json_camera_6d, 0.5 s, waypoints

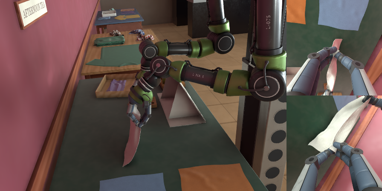R -38 22 1216, -39 91 -15, -39 -30 -87, 0, tips 0 -4 145, 12 6 147, -12 4 147. L -16 103 1037, -6 90 42, -99 1 -17, 0, tips 0 6 145, 12 -1 147, -12 -3 148. Base. Camera 743, -7 -90 -42
{"right": {"position": [-0.038, 0.022, 1.216], "rotation": [0.837, 0.283, -0.469, -0.386, -0.304, -0.871], "gripper": 0.000, "thumb": [0.000, -0.004, 0.145], "index": [0.012, 0.006, 0.147], "middle": [-0.012, 0.004, 0.147]}, "left": {"position": [-0.016, 0.103, 1.037], "rotation": [0.156, 0.429, -0.890, -0.986, 0.011, -0.167], "gripper": 0.000, "thumb": [0.000, 0.006, 0.145], "index": [0.012, -0.001, 0.147], "middle": [-0.012, -0.003, 0.148]}, "base": [0.000, 0.000, 0.000]}

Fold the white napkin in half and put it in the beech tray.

{"right": {"position": [-0.054, -0.013, 1.202], "rotation": [0.752, 0.176, -0.635, -0.514, -0.447, -0.732], "gripper": 0.000, "thumb": [0.000, 0.015, 0.134], "index": [0.012, -0.011, 0.139], "middle": [-0.012, -0.012, 0.138]}, "left": {"position": [-0.033, 0.069, 1.020], "rotation": [0.162, 0.415, -0.895, -0.981, -0.031, -0.192], "gripper": 0.000, "thumb": [0.000, -0.014, 0.134], "index": [0.012, 0.015, 0.138], "middle": [-0.012, 0.015, 0.138]}, "base": [0.000, 0.000, 0.000]}
